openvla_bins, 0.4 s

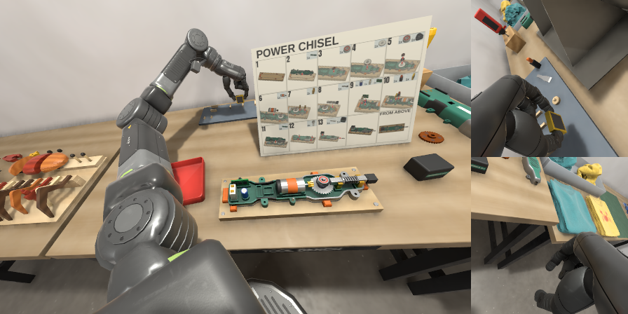R 467 180 32, 23 72 65, 66 -61 44, 18, tips 15 24 124, 15 70 125, 6 43 74, -10 41 66, -22 39 59. L 16 -238 631, 25 60 76, -96 5 28, 14, tips 15 -27 124, 16 -67 125, 6 -45 63, -10 -42 56, -22 -42 51. Base. Head 54 39. Camera 377, -16 -69 -71

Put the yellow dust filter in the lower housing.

128 128 128 128 128 128 46 128 128 128 128 128 128 128 128 128 128 128 128 128 128 128 94 172 90 135 164 156 0 128 128 128 128 128 128 128 128 128 128 128 128 128 128 128 128 128 128 128 128
